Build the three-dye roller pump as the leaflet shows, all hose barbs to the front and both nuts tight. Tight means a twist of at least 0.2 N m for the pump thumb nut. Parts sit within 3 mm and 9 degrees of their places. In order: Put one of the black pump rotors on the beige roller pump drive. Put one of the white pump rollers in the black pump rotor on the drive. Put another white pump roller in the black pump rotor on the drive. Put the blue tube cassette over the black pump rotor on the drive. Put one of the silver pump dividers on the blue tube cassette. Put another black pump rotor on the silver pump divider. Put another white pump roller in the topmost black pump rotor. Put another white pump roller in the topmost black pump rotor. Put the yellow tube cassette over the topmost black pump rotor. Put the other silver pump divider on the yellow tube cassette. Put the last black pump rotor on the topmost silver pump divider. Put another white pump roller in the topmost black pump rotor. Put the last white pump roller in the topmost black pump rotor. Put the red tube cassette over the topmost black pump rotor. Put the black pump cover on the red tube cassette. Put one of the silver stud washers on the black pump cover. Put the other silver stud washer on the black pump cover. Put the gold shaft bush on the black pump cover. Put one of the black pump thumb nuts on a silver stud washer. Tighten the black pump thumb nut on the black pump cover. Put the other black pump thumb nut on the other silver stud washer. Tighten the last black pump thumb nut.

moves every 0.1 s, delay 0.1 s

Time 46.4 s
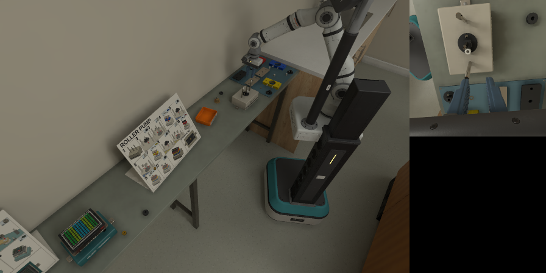C549 R572724572500600500423500564024e640616535

R509509556
R509512556
R509515555
R509518554
R508521553
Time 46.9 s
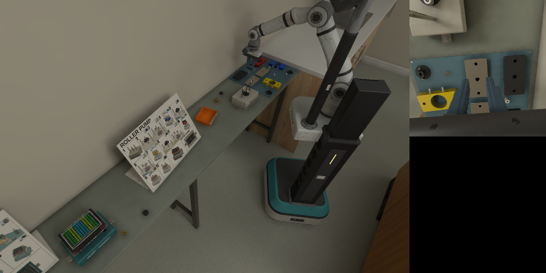C549 R576729601500600500423500564024e638624550

R508524551
R508527549
R507531544
R506533539
R504533530
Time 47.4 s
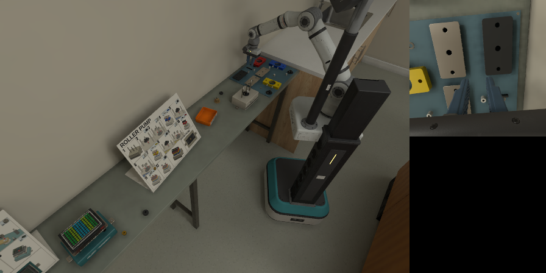C549 R581741626500600499423500564024e634637567

R503530521
R502525511
R501519505
R500511501
hold
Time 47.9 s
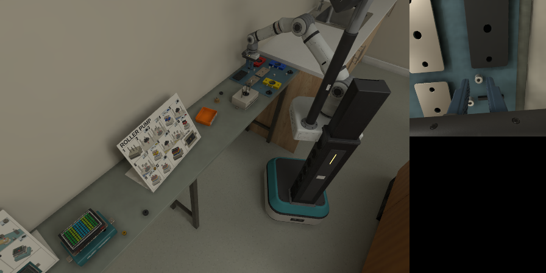C549 R582755636500600500423500564024e632648576

hold
hold
hold
hold
R500505501
R500510501
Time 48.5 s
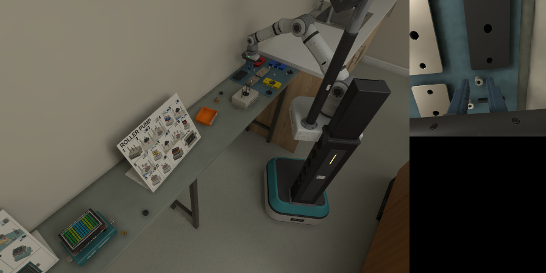C549 R582757636500600500423500564024e632648576

R500512501
R500510500
R500507500
R500504500
R500502500
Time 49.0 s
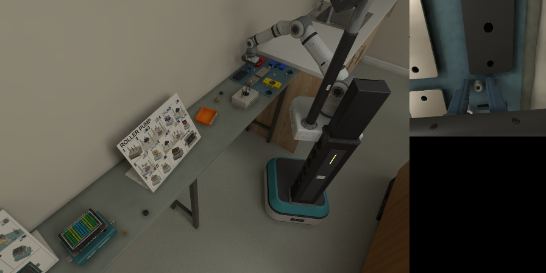C549 R582762637500600500423500564024e630651577

hold
R500500500500500500476
hold
hold
hold
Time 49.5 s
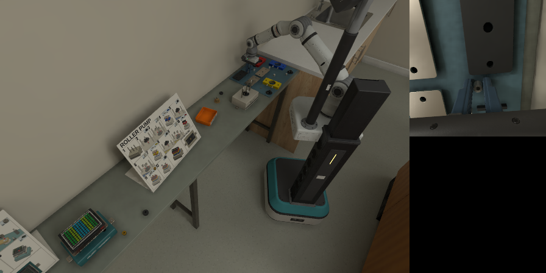C549 R582762637500600500423500564013e630652577

hold
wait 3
R499489495
R497479488
R494471474
R492471462
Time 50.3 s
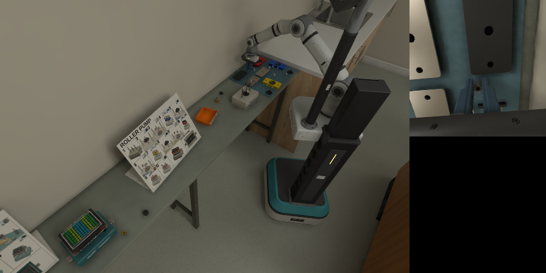C549 R581758635500600500423500564012e631648575

R490471454
R490473451
R490475450
R489476450
R489476449
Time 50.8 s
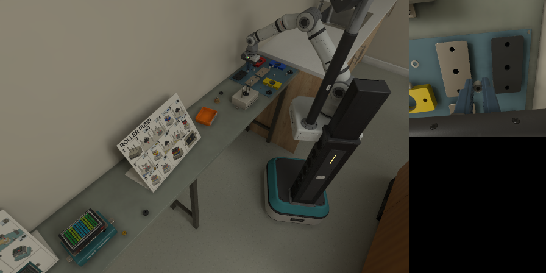C549 R577744612500600501423499564012e632633560

R489476449
R489477449
R488478449
R488479448
R489480447
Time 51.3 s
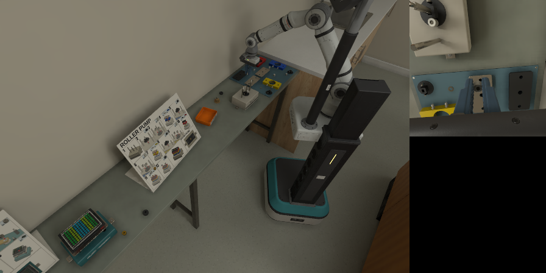C549 R571733586500600501423500564012e635623544

R490482449
R490484452
R491488459
R492492465
R494498474
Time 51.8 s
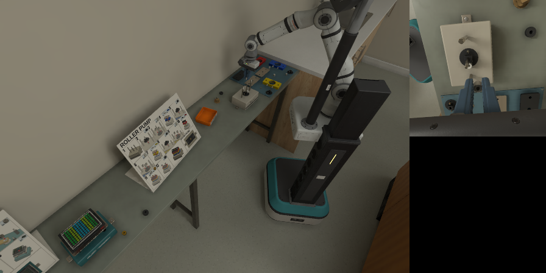C549 R565724562500600501423500564012e638617531

R496501482
R498502491
hold
hold
hold
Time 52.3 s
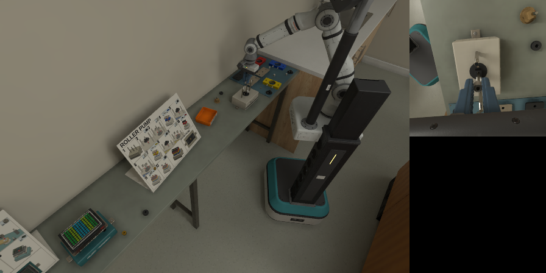C549 R563724554500600500423500564012e637616528

R500509500
R500518500
R500529500
R500533500
R500531500
